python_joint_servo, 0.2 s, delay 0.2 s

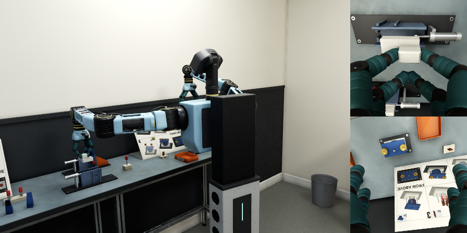R joints 108 23 -77 60 -85 115 131, 547 -159 360, 0 0 -100, 0 100 0, 112, tips 19 -66 131, 19 66 131, -19 66 131, -19 -66 131. L joints 78 87 -72 81 -91 95 94, 411 571 165, 0 -1 -100, -19 98 -1, 20, tips 19 19 130, 19 -17 131, -19 -5 131, -19 4 131. Torso joints 692. Base. Camera -1015 758 579, 88 -45 -17, -46 -89 -4
right.servo_j([1.888, 0.399, -1.345, 1.054, -1.477, 2.014, 2.281])
right.gripper.move(0.112)
right.move_thumb(0.019, -0.066, 0.131)
right.move_index(0.019, 0.066, 0.131)
right.move_middle(-0.019, 0.066, 0.131)
right.move_ring(-0.019, -0.066, 0.131)
left.servo_j([1.360, 1.524, -1.265, 1.408, -1.585, 1.661, 1.645])
left.gripper.move(0.020)
left.move_thumb(0.019, 0.019, 0.130)
left.move_index(0.019, -0.017, 0.131)
left.move_middle(-0.019, -0.005, 0.131)
left.move_ring(-0.019, 0.004, 0.131)
torso.move(0.692)
base.move(0.000, 0.000, 0.000)

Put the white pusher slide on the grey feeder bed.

left.servo_j([1.293, 1.533, -1.305, 1.375, -1.553, 1.552, 1.609])
left.gripper.move(0.005)
left.move_thumb(0.019, 0.001, 0.122)
left.move_index(0.019, 0.014, 0.112)
left.move_middle(-0.019, 0.025, 0.110)
left.move_ring(-0.019, -0.025, 0.110)
